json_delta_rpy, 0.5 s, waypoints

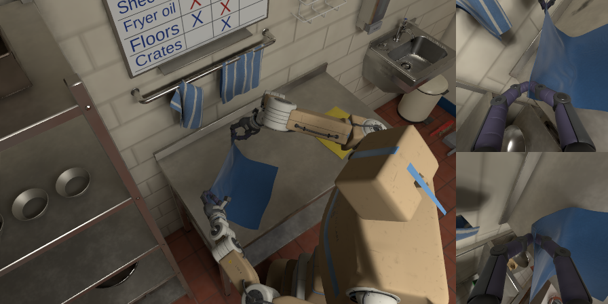R 495 -449 1088, 60 -4 -80, -80 10 -60, 0, tips 0 -4 145, 0 6 148. L 535 -154 1084, 41 -81 -43, -80 -8 -60, 0, tips 0 2 146, 0 -8 147. Camera 298 440 2299, 14 -55 -83, -98 -20 -3

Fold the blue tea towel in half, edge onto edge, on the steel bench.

{"right": {"position": {"x": -19.6, "y": 3.1, "z": -32.5}, "rotation": {"roll": -0.4, "pitch": -1.2, "yaw": -0.4}, "thumb": {"thumb_x": 0.0, "thumb_y": 24.8, "thumb_z": -15.8}, "index": {"index_x": 0.0, "index_y": -39.8, "index_z": -29.6}}, "left": {"position": {"x": -22.0, "y": 2.4, "z": -31.0}, "rotation": {"roll": -0.3, "pitch": -0.8, "yaw": 0.4}, "thumb": {"thumb_x": 0.0, "thumb_y": -28.0, "thumb_z": -18.9}, "index": {"index_x": 0.0, "index_y": 40.2, "index_z": -28.5}}}
